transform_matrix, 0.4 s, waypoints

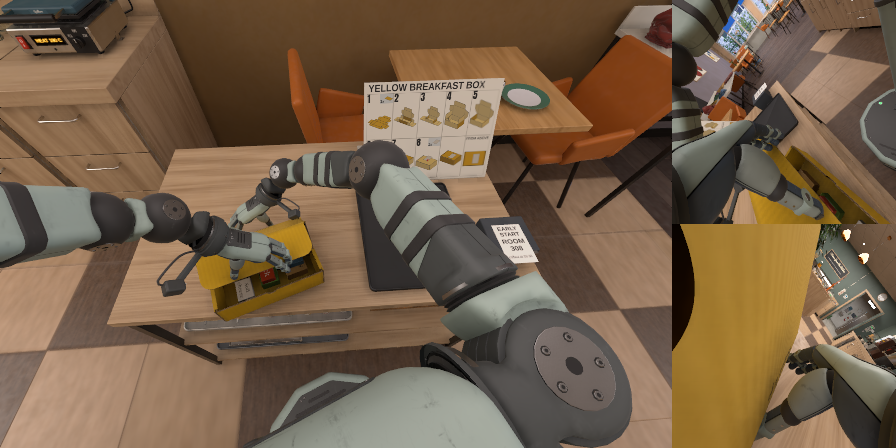R 586 -3 804, 1 10 -99, 7 99 10, 81, tips 13 -10 103, 18 89 104, 3 89 105, -11 90 102. L 388 3 943, -2 0 -100, 25 97 0, 81, tips 13 11 103, 18 -89 104, 3 -90 105, -11 -90 102. Base. Head -25 55. Camera 121 -31 1430, 52 -24 -82, -42 -91 0
right matrix: -0.998 0.066 0.007 0.586 0.066 0.992 0.104 -0.003 0.000 0.104 -0.995 0.804; gripper: 0.081; thumb: 0.013 -0.010 0.103; index: 0.018 0.089 0.104; middle: 0.003 0.089 0.105; ring: -0.011 0.090 0.102
left matrix: -0.967 0.253 -0.017 0.388 0.253 0.967 0.004 0.003 0.017 -0.001 -1.000 0.943; gripper: 0.081; thumb: 0.013 0.011 0.103; index: 0.018 -0.089 0.104; middle: 0.003 -0.090 0.105; ring: -0.011 -0.090 0.102
base: 0.000 0.000 0.000
head: -0.435 0.960

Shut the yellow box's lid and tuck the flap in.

right thumb: 0.013 -0.010 0.104; index: 0.019 0.089 0.104; ring: -0.010 0.090 0.102
left matrix: -0.966 0.250 0.060 0.386 0.251 0.968 0.004 0.003 -0.058 0.019 -0.998 0.896; thumb: 0.012 0.011 0.103; index: 0.018 -0.089 0.105
